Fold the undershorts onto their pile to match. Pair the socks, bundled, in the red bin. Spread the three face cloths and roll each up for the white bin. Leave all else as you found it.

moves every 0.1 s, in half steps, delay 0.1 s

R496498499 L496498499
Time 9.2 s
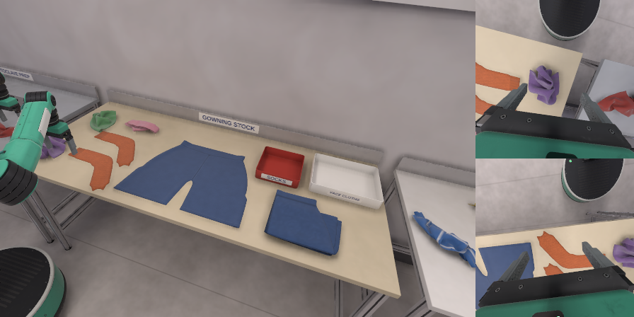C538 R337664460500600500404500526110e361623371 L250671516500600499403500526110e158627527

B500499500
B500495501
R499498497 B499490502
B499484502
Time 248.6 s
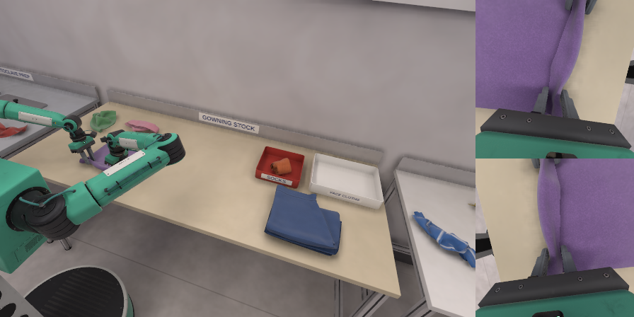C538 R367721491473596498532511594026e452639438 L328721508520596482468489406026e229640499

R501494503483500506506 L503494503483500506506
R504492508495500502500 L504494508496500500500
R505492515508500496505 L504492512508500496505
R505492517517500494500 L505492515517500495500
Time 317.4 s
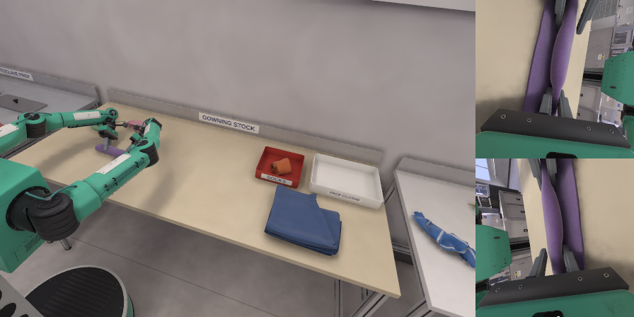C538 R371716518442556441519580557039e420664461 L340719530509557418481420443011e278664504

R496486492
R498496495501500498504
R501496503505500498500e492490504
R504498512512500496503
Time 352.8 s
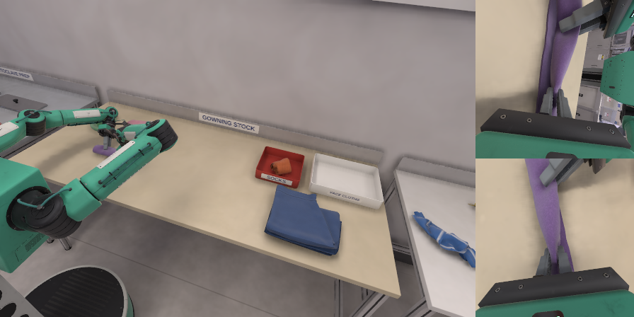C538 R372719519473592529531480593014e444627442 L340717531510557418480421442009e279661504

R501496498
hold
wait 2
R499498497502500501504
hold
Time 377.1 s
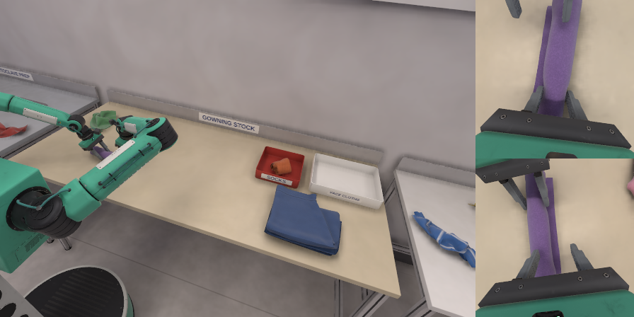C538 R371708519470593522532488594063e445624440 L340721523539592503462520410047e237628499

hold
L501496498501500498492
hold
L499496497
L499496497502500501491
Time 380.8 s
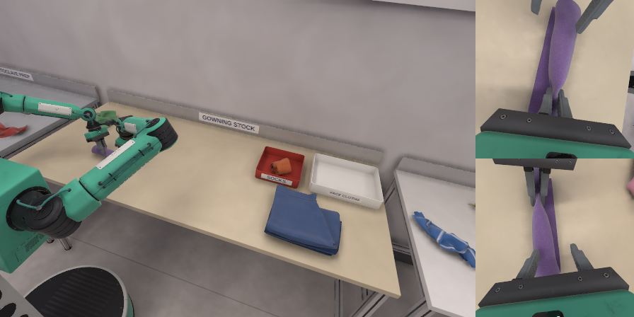C538 R372708519470593522532487594063e445624440 L341717524526591467469475408010e248638503

L501496503473500509500
L502498501475500510500e544524508
L501498503476500508500
L501498503474500507500
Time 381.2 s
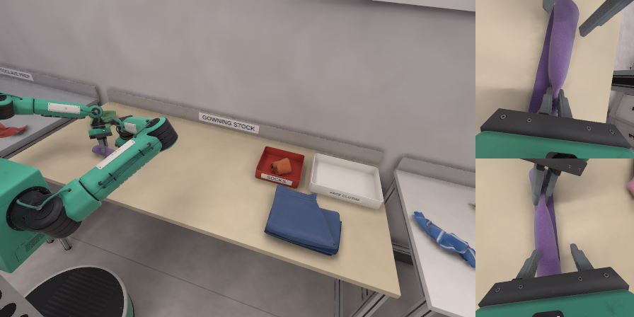C538 R372708519470593522532488594063e445624440 L341717525521585452471459414010e253641504

L501498503473500509500
L500498504472500511500
L500498504473500509500
L502502505473500509500
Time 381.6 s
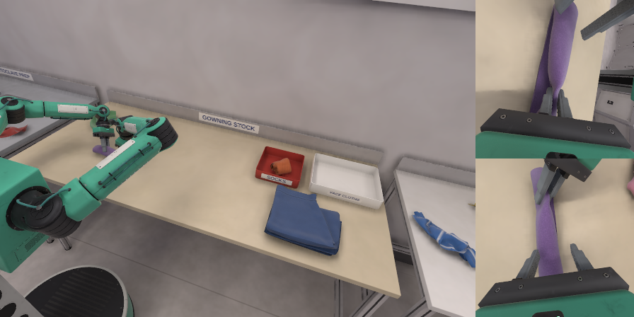C538 R372708519470593522532488594063e445624440 L341717526516576437474441423010e262647505

L502504507473500509500
L502504507471500510500
L502504507473500509500
L501502503485502507500
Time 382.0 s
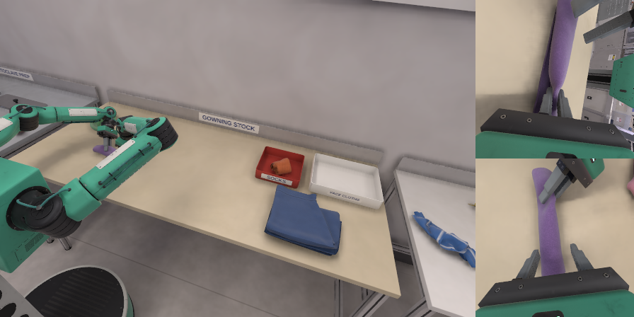C538 R372708519470593522532487594063e445624440 L342718528511562423479425437010e274657505

L499500497495502502500
hold
hold
hold
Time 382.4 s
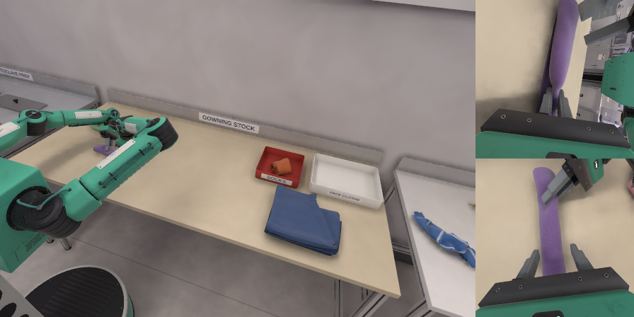C538 R372708519470593522532488594063e445624440 L342718529509557418480421442010e280661504

hold
hold
L498496495
hold
hold
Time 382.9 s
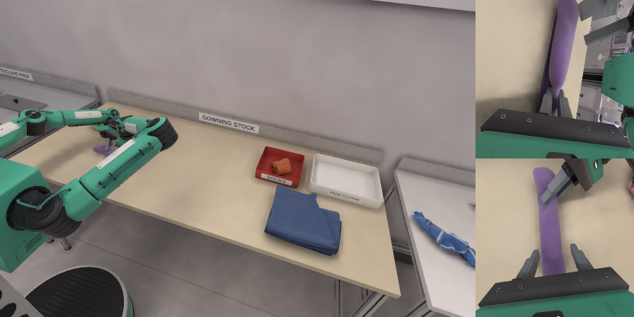C538 R372708519470593522532488594063e445624440 L342718529509557418480421442010e280661504

hold
R471500502499506487506
R444504507496512475511e409456549
R440504507496514471500e396454551
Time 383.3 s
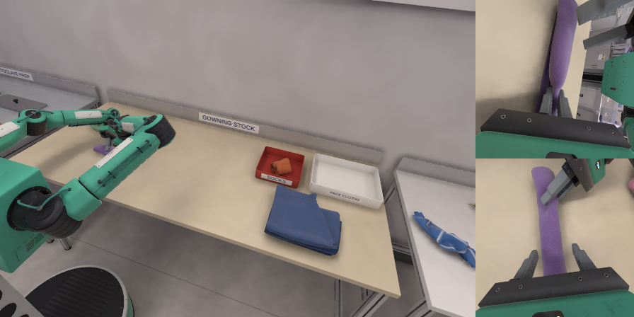C538 R368708520476594522534486593074e442622442 L342718529509557419480421442010e280660504

R456506505495514473500e407470542
R476510502495508483500e440490529
R487516501498502493500
R493524502501500498500
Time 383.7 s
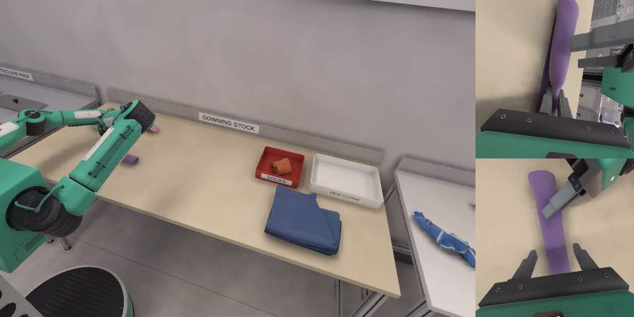C538 R360711522493598520538484591074e424615450 L342718529509557419480421442010e280661504

R494528500501500498497
R494530500501500496500
R496528500
R498522499501500498500
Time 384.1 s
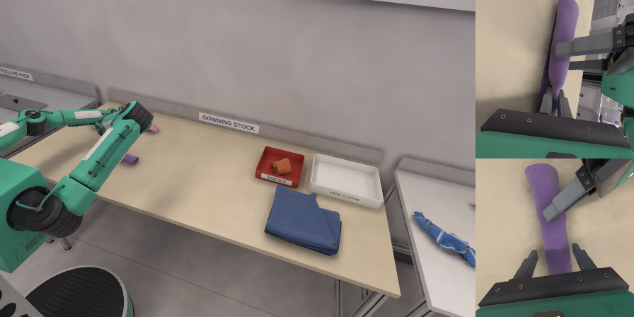C538 R359717522495598521538483591071e420617453 L342718529509557419480421442010e280661504

R500516500501500498484
R500510500
R499504497
hold
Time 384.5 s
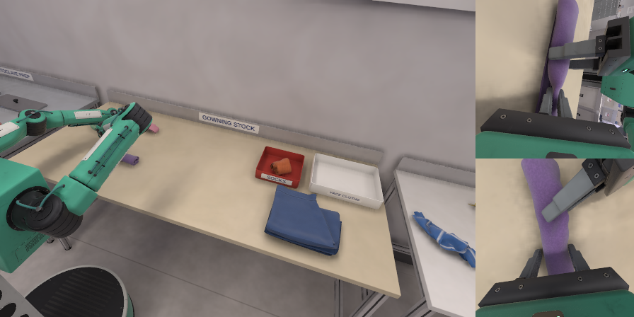C538 R359720522496598521538482591055e419619455 L342718529509557419480421442010e280661504

hold
R501498498500500500492
hold
R501496498500500500492
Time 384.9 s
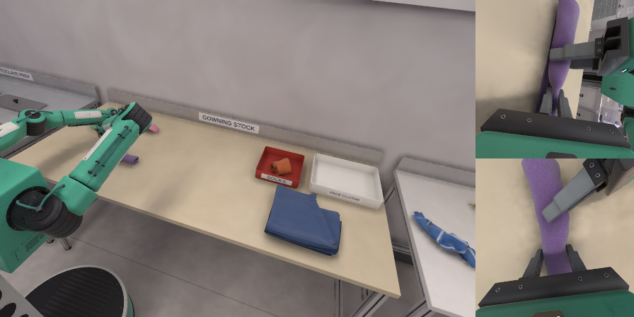C538 R358720522496598521538482591047e419619455 L342718529509557419480421442010e280661504

hold
R499494497500500500490
R499494497
hold
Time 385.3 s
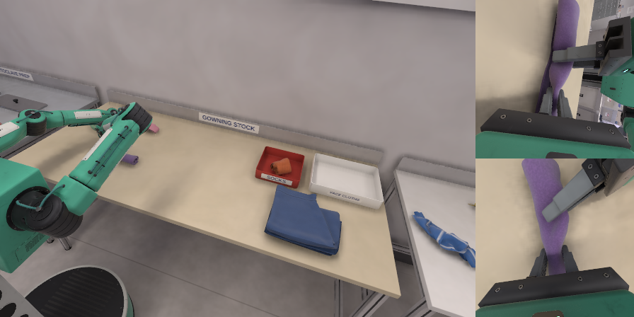C538 R358720522496598521538482591030e419619454 L342718529509557419480421442010e280661504

R501496498
R501496498500500500492
hold
hold
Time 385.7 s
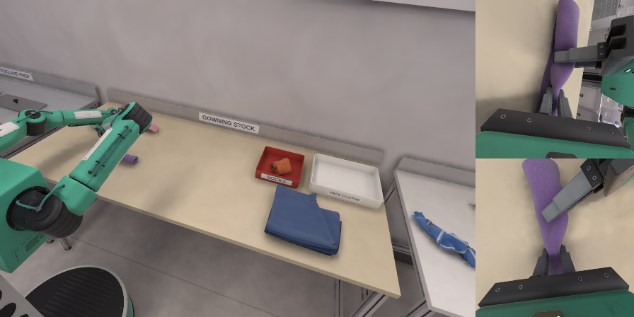C538 R359719522496598521538482591022e419619454 L342718529509557418480421442010e280661504

hold
R499498497500500500490
hold
R501498498
hold
R501498498500500500492
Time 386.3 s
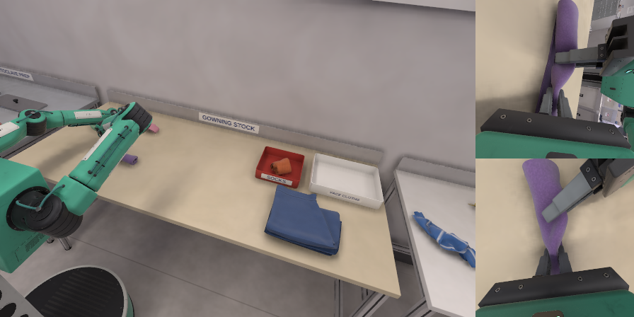C538 R358719522496598521538482591015e419619454 L342718529509557418480421442010e280661504

hold
hold
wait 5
L495490490500500500512
L494482483500500500530
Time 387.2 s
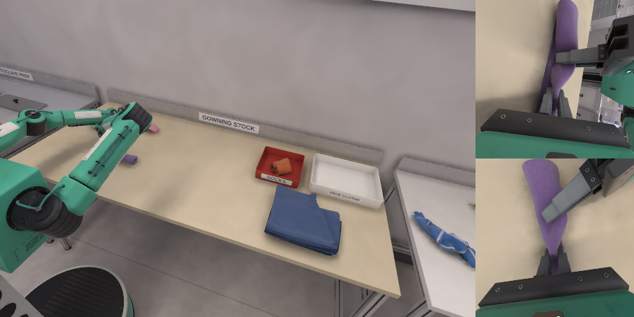C538 R358719522496598521538482591012e419619454 L342718529509557418480421442016e280661504

L494478483
L496484488500500500518e496486500
L498486493
L499490497502500501503
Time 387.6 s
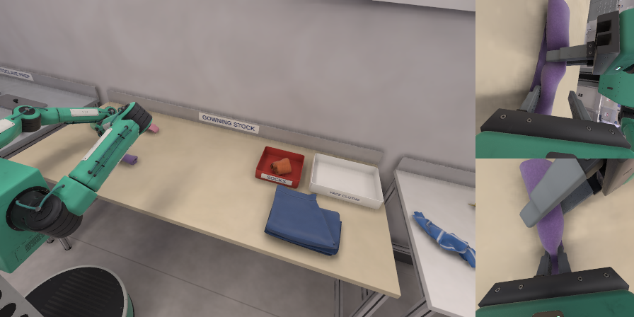C538 R358719522496598521538482591012e419619454 L341714526509557419480421442058e275657505

L502494505507500498500
L505496515513500494503
L508496520517500494500
L509496522519500494500
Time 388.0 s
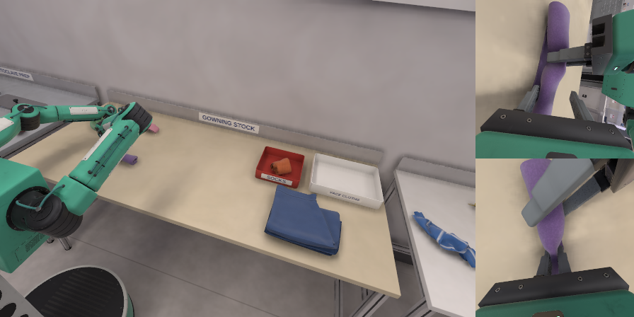C538 R358719522496598521538482591012e419619454 L342714529511562422478425437064e275654505

L507496515522500493500
L505494508524498492500
L502490505527498491500
L502486505529500490500
